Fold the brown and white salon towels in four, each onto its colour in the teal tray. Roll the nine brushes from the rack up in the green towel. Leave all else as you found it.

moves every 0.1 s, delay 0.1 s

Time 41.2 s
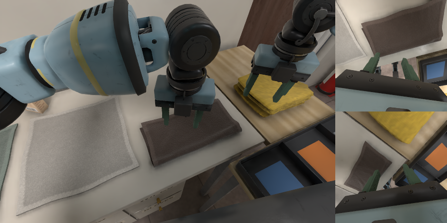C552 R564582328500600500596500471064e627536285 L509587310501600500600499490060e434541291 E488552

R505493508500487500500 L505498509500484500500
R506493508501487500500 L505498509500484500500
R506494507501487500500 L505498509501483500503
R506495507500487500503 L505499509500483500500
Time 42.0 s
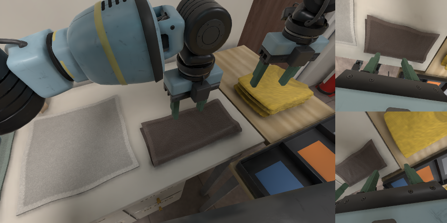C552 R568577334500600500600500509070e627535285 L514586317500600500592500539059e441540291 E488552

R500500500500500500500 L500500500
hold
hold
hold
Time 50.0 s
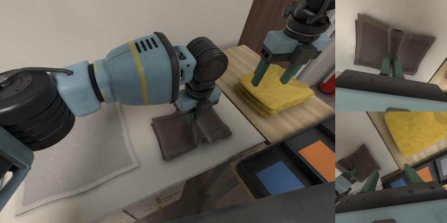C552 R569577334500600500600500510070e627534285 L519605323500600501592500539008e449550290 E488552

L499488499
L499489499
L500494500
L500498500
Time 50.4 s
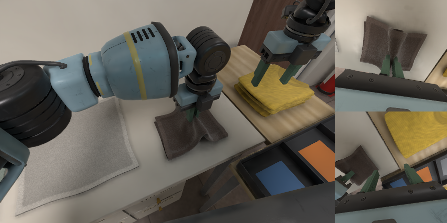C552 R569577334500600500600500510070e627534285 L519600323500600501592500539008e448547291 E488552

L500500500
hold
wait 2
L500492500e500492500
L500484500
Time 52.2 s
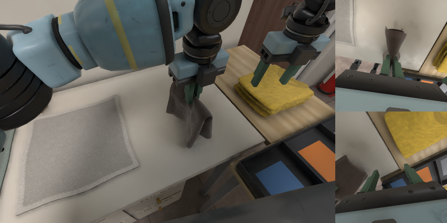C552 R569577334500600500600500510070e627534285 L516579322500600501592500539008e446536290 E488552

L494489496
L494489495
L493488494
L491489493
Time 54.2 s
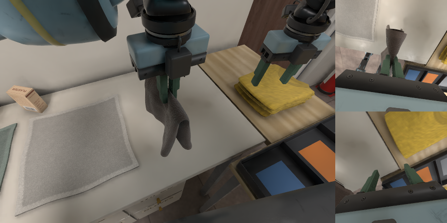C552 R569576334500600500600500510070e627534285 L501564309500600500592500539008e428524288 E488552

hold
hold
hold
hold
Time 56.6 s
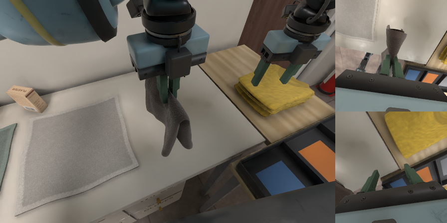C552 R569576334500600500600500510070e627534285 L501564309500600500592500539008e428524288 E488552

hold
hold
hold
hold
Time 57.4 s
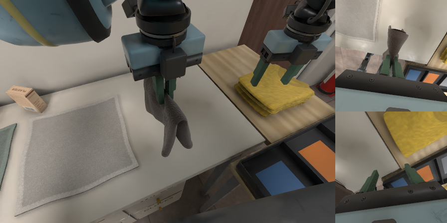C552 R568576333500600500600500505073e627534285 L498563307500600500592500538008e426524287 E488552

R496495492500511500496 L474497488500503500500e472495491
R497496493500511500500 L475497489500503500500e474493490
R497496492500511500500 L476498489500502500500e475496490
R497496492500511500500 L475499489499502500500
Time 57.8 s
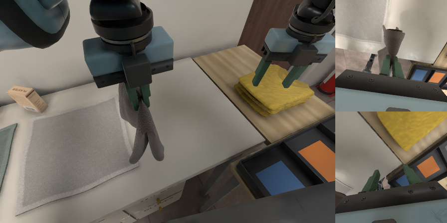C552 R567574330500600500599500488065e628533284 L486562302501600501594499535008e414523284 E488552

R496496493500511500497 L475498489499503500500
R496496493500511500507 L476498489500503500500
R497496494500512500500 L476498489500503501500
R497497494500512500500 L476499488e476495485
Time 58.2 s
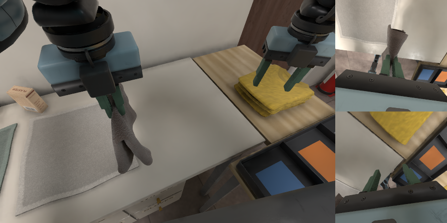C552 R565572326500600501596500471062e628532284 L476562298501600501595499532008e404524280 E488552

R497498494500511500497 L476499488500503500500e476490482
R497498494500509500500 L477499488500503500500e476494482
R497497494499507500500 L477500488500503500500e479500484
R497498495499506500500 L478501487499503500500
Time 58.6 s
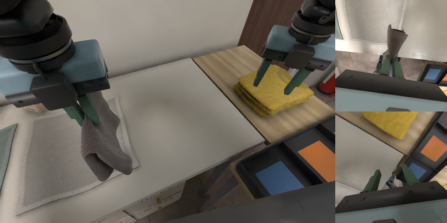C552 R564572324500600500590500457059e628531284 L465562293500600501596499529008e393522273 E488552

R496497496500506500500 L479500487500503500500
R497498495500507500500 L479500486500503500500
R497498495500507500500 L479499485
R497498495500506500503 L480500485499503500500
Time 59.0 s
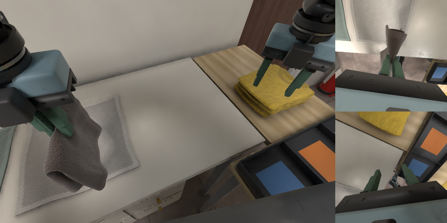C552 R562570322500600500585500448059e628531284 L456562287501600501597499525008e384523266 E488552

R497498495500506500500 L480500485499503500500
R497499496500506500495e500495499 L480500484500503500500
R497499496500507500500 L481500484500503500500
R497498496500507500500 L482500484500503500500
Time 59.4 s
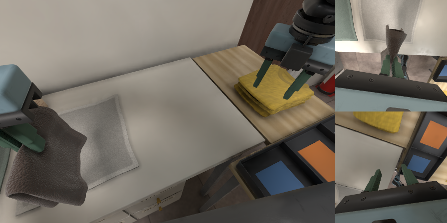C552 R561570320500600500580500440057e627530284 L447562280501600501598499522008e376526258 E488552

R497499497500506500500 L483500485500503501500
L490500490
L497500497499501500500
hold
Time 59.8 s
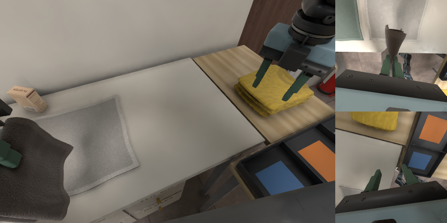C552 R560569319500600500576500435057e627529284 L441562275500600501598500519008e371527251 E488552

hold
R500500499
hold
R500500500
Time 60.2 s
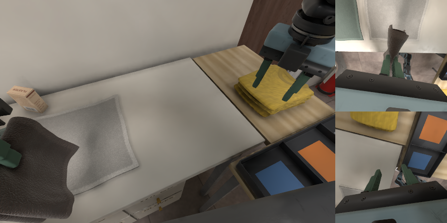C552 R560569319500600500576500435057e627529284 L441562275500600500598500520008e371527251 E488552

hold
E504501
E524502
E555505
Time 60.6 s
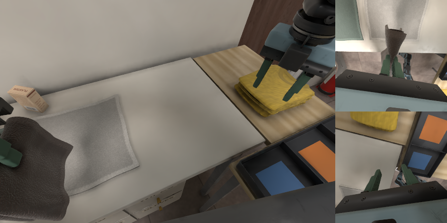C552 R561569318500600500575500434057e628529283 L442562276500600500598500519008e371527252 E489552

E585507
E601509
E597509
E573507
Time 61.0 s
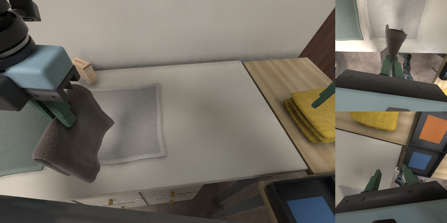C553 R586569293500600500548500412057e637529237 L460561293500600500599500484008e385527295 E509553

hold
hold
hold
hold
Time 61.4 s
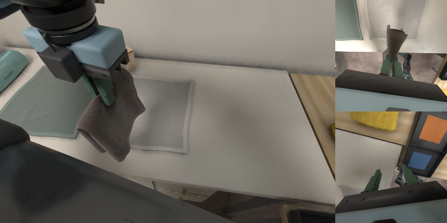C554 R596569275500600500530500405057e635529210 L472561300500600500594500465008e399526316 E520554

hold
hold
hold
hold
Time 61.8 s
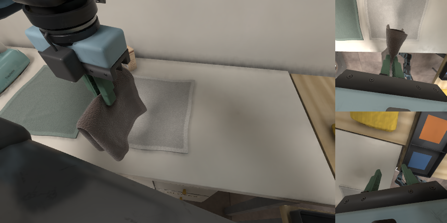C555 R596569275500600500530500405057e635529210 L472561300500600500594500465008e399526316 E520554

hold
hold
hold
hold
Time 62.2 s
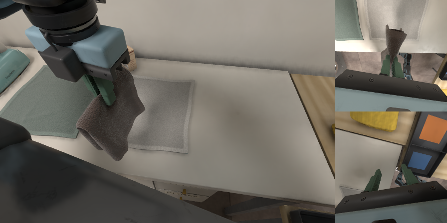C555 R596569275500600500530500405057e635529210 L472561300500600500594500465008e399526316 E520554

hold
hold
B500501500
B499503500
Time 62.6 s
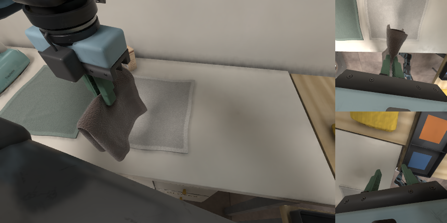C555 R596569275500600500530500405057e635529210 L472561300500600500594500465008e399526316 E520554

B499505501
B499507502
B498509502
B498511502
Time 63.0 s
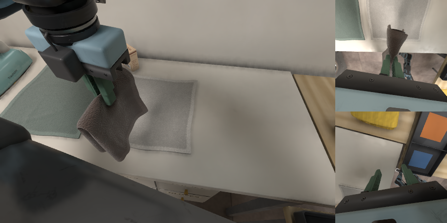C554 R596569275500600500530500405057e635529210 L472561300500600500594500465008e400526316 E520554

B497513502
B497514502
B497516502
B496518503
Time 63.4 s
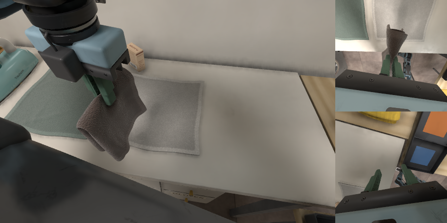C554 R596569275500600500530500405057e636529210 L472561300500600500594500465008e400526316 E520554

L499500500500501500500 B496520504
B495522504
B495524504
B495525504
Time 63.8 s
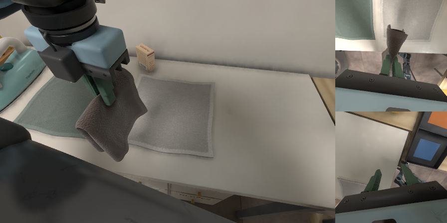C555 R596569275500600500530500405057e636529210 L472561300500600500594500465008e401526316 E520554

B495526504
B494528505
B494530505
B493531505
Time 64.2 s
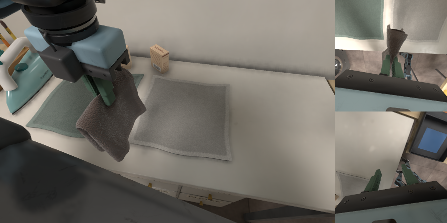C555 R596569275500600500530500405057e636529209 L472561300500600500594500465008e401526316 E520554

B493532505
B493533506
B493534506
B493535506
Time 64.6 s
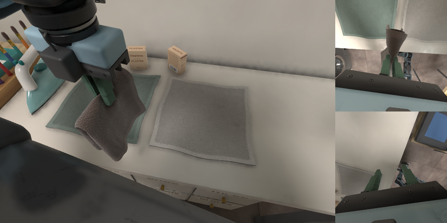C554 R596569275500600500530500405057e637529209 L472561300500600500593500465008e401526316 E520554

B492536506
B492537507
B492538507
B492539506
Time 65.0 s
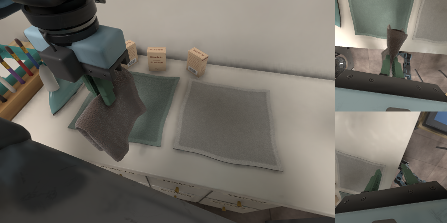C554 R596569275500600500530500405057e637529209 L472561300500600500593500464008e402527316 E520554

B492539506
B492540507
B491540507
B491541507
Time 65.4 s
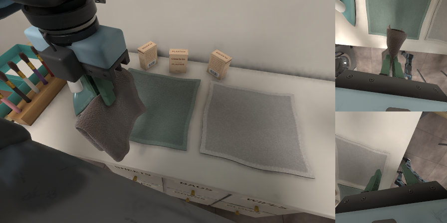C554 R596569275500600500530500405057e637529209 L472561300500600500593500464008e402526316 E520554

B491541507
B492541507
B492540507
B491540507
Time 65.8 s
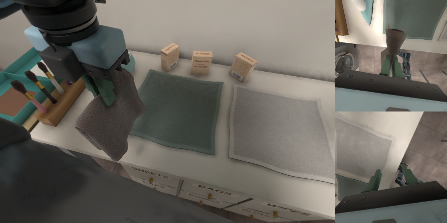C554 R596569275500600500530500405057e637529209 L472561300500600500593500464008e402527316 E520554

B491540507
B492541507
B492540507
L500500501500499500500 B492539506
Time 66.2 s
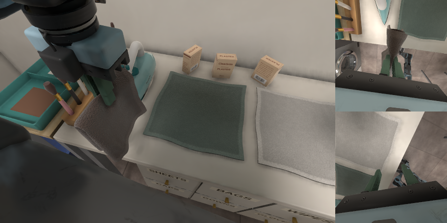C554 R596569275500600500530500405057e637529209 L472561300500600500593500464008e402527316 E520554

B492539506
B492538506
L500500500 B492538507
B492537507
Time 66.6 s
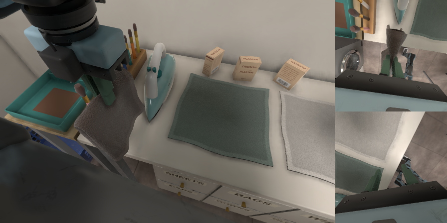C555 R596569275501600500530500405057e637529209 L472561300500600500593500464008e402526316 E520554

B492536506
B492534506
B493533506
B493532505
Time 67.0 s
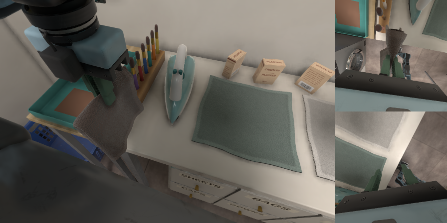C555 R596569275501600500530500405057e637529209 L472561300500600500593500464008e402526316 E520554

B494532505
B494530505
B494529505
B494527505
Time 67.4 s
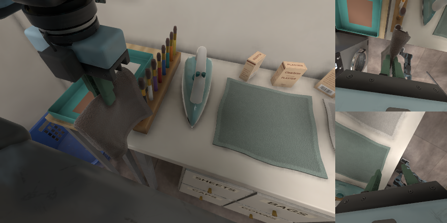C555 R596569275501600500530500405057e637529209 L472561300500600500593500464008e401526316 E520554

B495526504
B495524504
B495522504
B496520504
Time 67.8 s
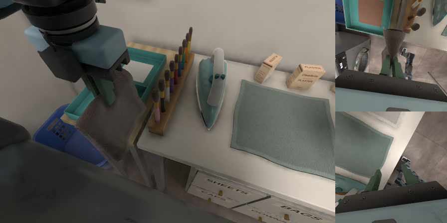C555 R596569275501600500530500405057e636529209 L472561300500600500593500464008e401526316 E520554

B496519503
B496517503
B497516502
B497514502
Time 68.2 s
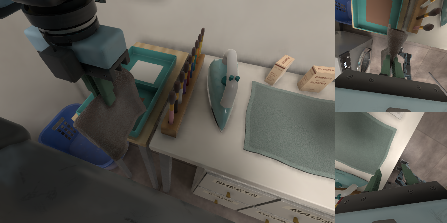C555 R596569275501600500530500405057e636529210 L472561300500600500593500464008e401526316 E520554

B498512502
B498509502
B498507501
B499506501
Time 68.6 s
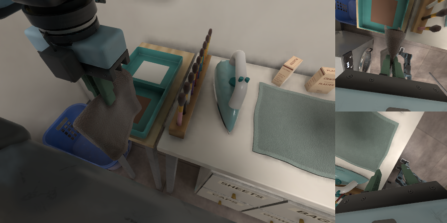C555 R596569275501600500530500405057e636529210 L472561300500600500593500464008e400526316 E520554

hold
B500502501
hold
hold
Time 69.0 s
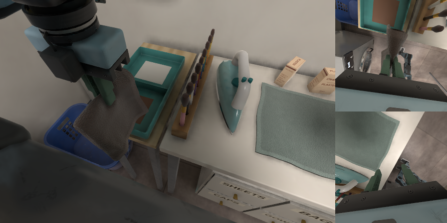C555 R596569275500600500530500405057e635529210 L472561300500600500593500464008e400526316 E520554

hold
hold
hold
hold
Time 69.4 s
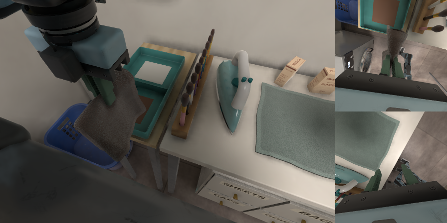C555 R596569275500600500530500405057e635529210 L472561300500600500593500464008e399526316 E520554

hold
hold
hold
hold
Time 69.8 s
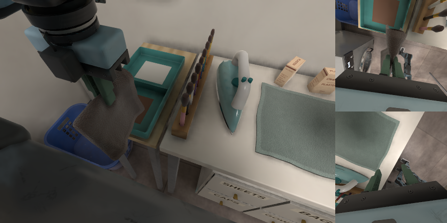C555 R596569275500600500530500405057e635529210 L472561300500600500593500464008e399526316 E520554

hold
hold
hold
hold
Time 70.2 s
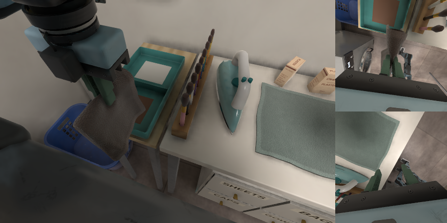C555 R596569275500600500530500405057e635529210 L472561300500600500593500464008e399526316 E520554

hold
hold
hold
hold
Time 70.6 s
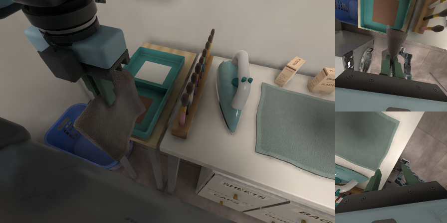C555 R596569275500600500530500405057e635529210 L472561300500600500593500464008e399526316 E520554

hold
hold
hold
hold
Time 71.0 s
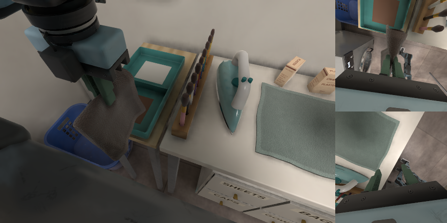C555 R596569275500600500530500405057e635529210 L472561300500600500593500464008e399526316 E520554

hold
L491500513
L482499526
L477500531
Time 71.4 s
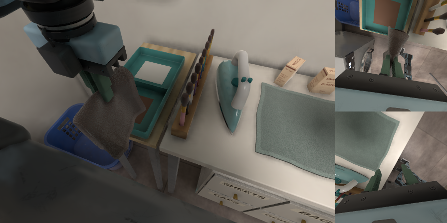C554 R596569275500600500530500405057e635529210 L470561304500600500593500464008e398527316 E520554

L478501530
L480501528
L481501527
L480502526
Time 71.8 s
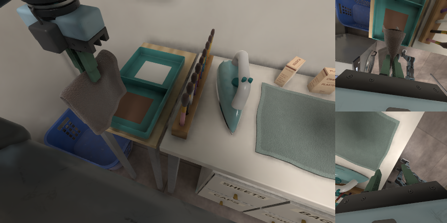C555 R596569275500600500530500405057e635529210 L461561317500600499593499464008e389532311 E520554

L480502526
L481502525
L482502523
L483503523
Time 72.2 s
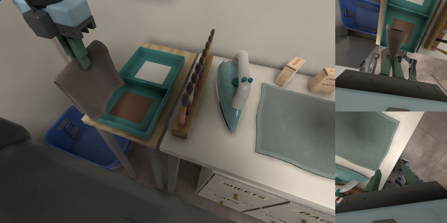C555 R596569275500600500530500405057e635529210 L452562328500600500593499464008e384535308 E520554

L483503523e493501494
L481504524e493500494
L480505524
L481508523
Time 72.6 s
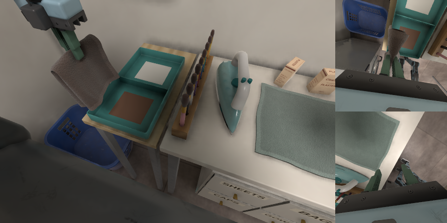C554 R596569275500600500530500405057e635529210 L445565338500600499593499464008e380536305 E520554

L482507522
L484508519
L487508516
L490508512
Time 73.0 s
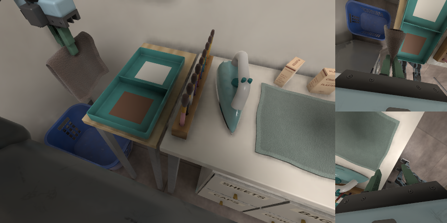C555 R596569275500600500530500405057e635529210 L437568347500600500593500464008e379538304 E520554

L493509507
L496511503
L498513501
L500515501500500500500
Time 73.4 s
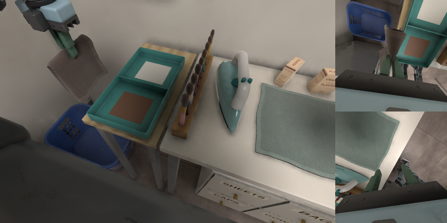C555 R596569275500600500530500405057e635529210 L435572350500600500593500464008e378539303 E520554

L500516500
L500513500
L500509500
L503506499
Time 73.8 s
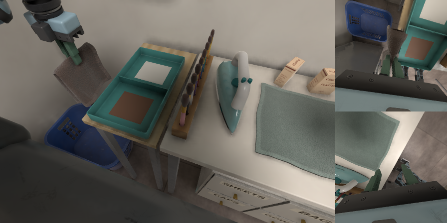C555 R596569275500600500530500405057e635529210 L435579350500600500593500464008e377541302 E520554

L506503497
L511501495
L516500494
L519500493
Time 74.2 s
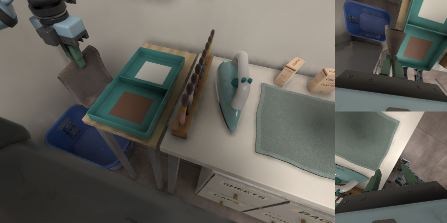C555 R596569275500600500530500405057e635529210 L438580349500600500593500464008e378542303 E520554

L521501492e508497508
L521501492
L520501492
L519502492500500501500
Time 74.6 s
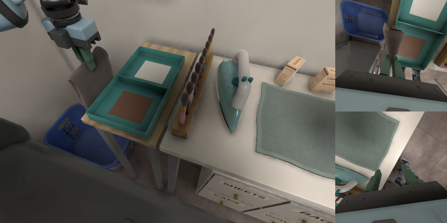C555 R596568275500600500530500405057e635529210 L447579345500600500593500464008e381540306 E520554

L518506493
L518508494501499502500
L518510494501499502500
L519511493501500502500
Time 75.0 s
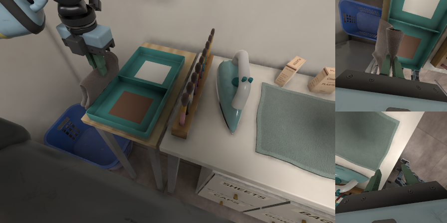C555 R596568275501600500530500405057e635528210 L455582342498600501593503464008e386541310 E520554

L517511493501500502500
L510507496
hold
hold
